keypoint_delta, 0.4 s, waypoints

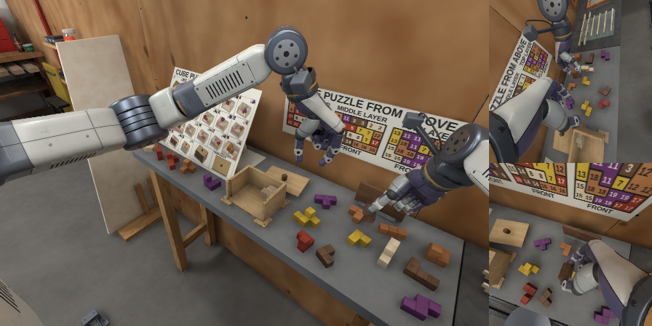R 294 402 389, -61 79 -1, 59 46 66, 23, tips 15 20 125, 15 70 126, 6 44 66, -10 42 58, -22 41 53. L 142 295 423, -16 99 -4, -99 -15 4, 20, tips 15 -22 124, 15 -71 126, 6 -44 74, -10 -40 66, -21 -39 60. Camera 516, 0 59 81, 100 0 0

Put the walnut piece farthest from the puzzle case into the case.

R491519486459441552439442518t501508499i501492499m500500500r500500500l501499501 L500500500t500500500i500500500m500500500r500500500l500500500
